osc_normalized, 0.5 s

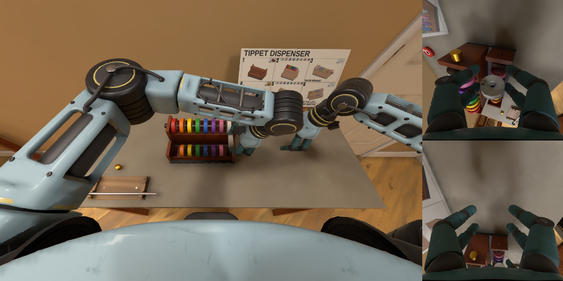R 396 -275 105, 10 17 -98, -99 1 -10, 52, tips 18 -34 131, 19 34 131, -19 33 131, -19 -34 131. L 376 -90 127, 28 25 -93, -96 -2 -29, 40, tips 19 28 131, 19 -28 131, -19 -28 131, -19 28 131. Base. Head 0 58. Camera 122 -3 541, 53 0 -85, 0 -100 0

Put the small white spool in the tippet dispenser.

[0.000, 0.000, 0.000, 0.000, 0.000, 0.000, 0.05, 0.000, 0.000, 0.000, 0.000, 0.000, 0.000, 0.000, 0.000, 0.000, 0.000, 0.000, 0.000, 0.015, 0.000, -0.112, 0.024, 0.023, -0.003, 0.28, 0.000, 0.000, 0.000, 0.000, 0.000, 0.000, 0.000, 0.000, 0.000, 0.000, 0.007, 0.000, 0.000, 0.000, 0.000, 0.000, 0.000]
